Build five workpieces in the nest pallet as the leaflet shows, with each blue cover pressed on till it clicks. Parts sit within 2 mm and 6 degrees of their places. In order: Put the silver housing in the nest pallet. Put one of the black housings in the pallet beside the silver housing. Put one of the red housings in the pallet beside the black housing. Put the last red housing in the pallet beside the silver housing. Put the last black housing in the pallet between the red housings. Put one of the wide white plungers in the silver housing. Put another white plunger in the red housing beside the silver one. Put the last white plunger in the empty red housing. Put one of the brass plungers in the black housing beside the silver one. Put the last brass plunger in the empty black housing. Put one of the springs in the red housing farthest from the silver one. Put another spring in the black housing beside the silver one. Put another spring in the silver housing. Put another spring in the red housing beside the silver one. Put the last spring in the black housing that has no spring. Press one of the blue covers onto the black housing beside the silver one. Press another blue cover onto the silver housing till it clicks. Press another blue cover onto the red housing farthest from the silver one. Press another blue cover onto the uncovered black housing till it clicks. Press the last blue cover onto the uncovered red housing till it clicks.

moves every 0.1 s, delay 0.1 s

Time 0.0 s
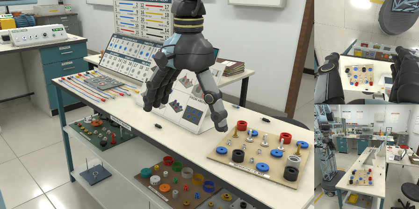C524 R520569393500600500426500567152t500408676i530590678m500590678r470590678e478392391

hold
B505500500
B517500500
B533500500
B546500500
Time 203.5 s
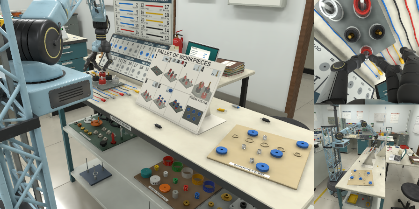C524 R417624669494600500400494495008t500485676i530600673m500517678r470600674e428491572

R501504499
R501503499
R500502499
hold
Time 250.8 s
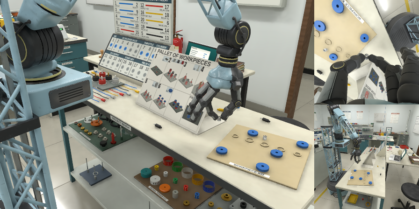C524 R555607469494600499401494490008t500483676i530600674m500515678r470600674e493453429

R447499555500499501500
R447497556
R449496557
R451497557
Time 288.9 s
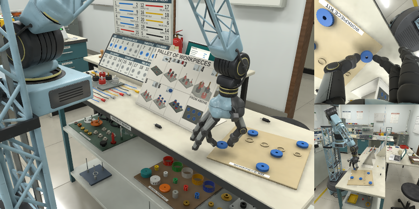C524 R560628457498600500400498500033t500470676i530597676m500528678r470597676e502468419

R500472499
R497466504
R493466510
R485472522
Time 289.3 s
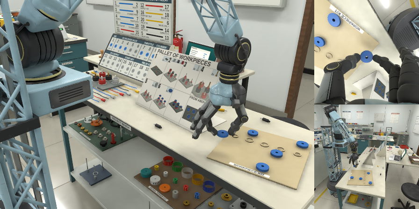C524 R559616458499600500400499501033t500470676i530597676m500528678r470597676e496461418

R477480533e488482516
R469488545500499500500e492483524
R463494552500498500500
R458496555500498501500
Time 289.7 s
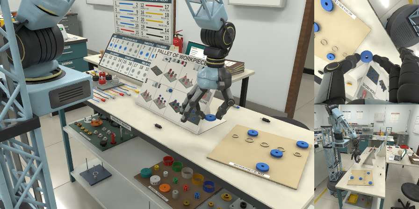C524 R549609473499600500400499500033t500470676i530597676m500528678r470597676e490452425

R455496555500498501500
R452497553
R450500552500498501500
R449501550500498501500
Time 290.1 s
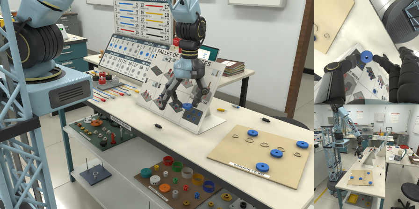C524 R529607496499600500400499498033t500470676i530597676m500528678r470597676e487446441

R448501548501498501500
R448499549501498500500
R449498550500497501500
R451500549500497501500
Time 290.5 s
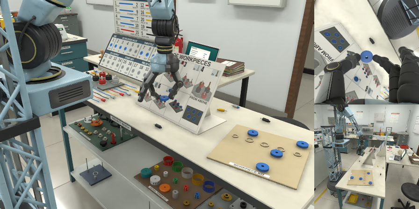C524 R508608516499600500400499494033t500471676i530597676m500528678r470597676e483441458

R452502546e495499536
R452500546501498501500
R452497548501497501500
R454498549
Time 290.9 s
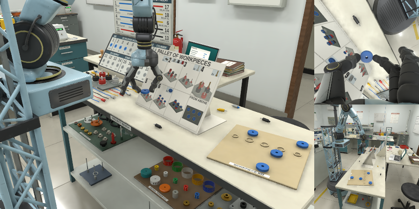C524 R488608536498600500400498491033t500471676i530597676m500528678r470597676e480440475

R457501548500498500500
R459502551500497501500
R459501556501497501500
R461500561501498501500
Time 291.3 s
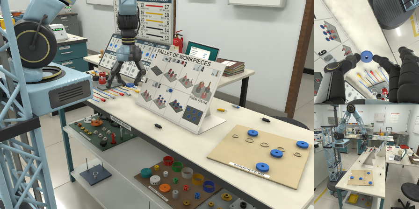C524 R469608557498600499401498488033t500471676i530597676m500528678r470597676e476441493

R463501563500498500500
R468502564500497500500
R472502563
R473501563501498500500
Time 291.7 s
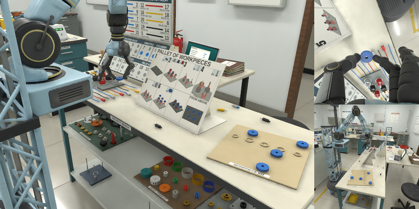C524 R455608584498600499401498484033t500471676i530597676m500528678r470597676e473448512

R472501563501498500500
R472500564501498500500
R474500565501498500500e493529539
R477500565
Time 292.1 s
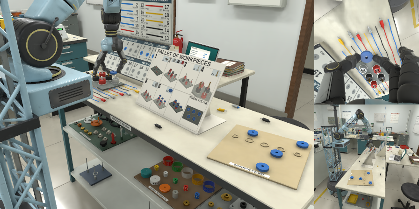C524 R443609611498600499402498482033t500471676i530597676m500528678r470597676e470458529

R480502564501499500500
R481502560
R482502554501499500500
R485503547
